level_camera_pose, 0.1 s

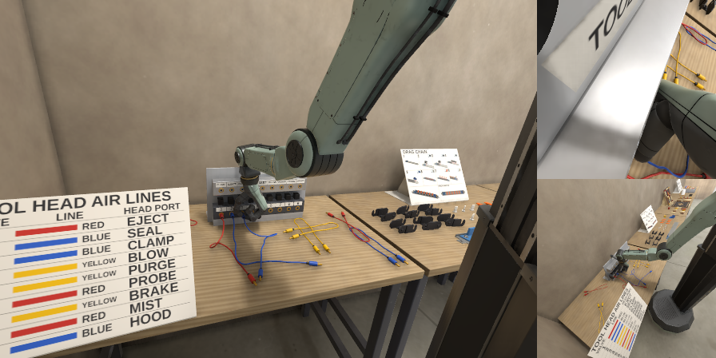R -73 449 824, -50 86 -3, 85 50 18, 1, tips 23 41 129, 25 67 130, 8 54 76, -13 52 67. Base. Camera 491, 2 32 95, 100 -6 0
R482612456450586497585550518001t500500500i500500500m500500500r500500500 B500500500

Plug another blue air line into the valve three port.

R481612457450586496585550518000t501514494i503487493m500499501r500499502
